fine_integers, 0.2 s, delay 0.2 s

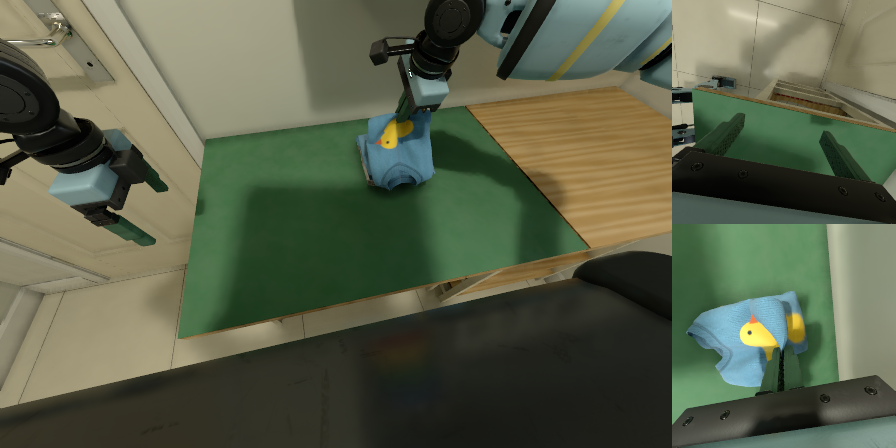R 628 -246 139, 34 0 -94, 94 0 34, 4. L 493 252 111, 0 0 -100, 100 0 0, 104. Base. Camera 212 -14 430, 51 -11 -85, -20 -98 0
62838,-24550,13949,20362,20264,3587,369,49350,25200,11080,-22232,-22196,77,10405,0,0,0

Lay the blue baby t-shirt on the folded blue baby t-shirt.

64203,-24489,12886,20569,20442,3372,28,49344,25206,11082,-22232,-22196,76,10405,-4,16,-1
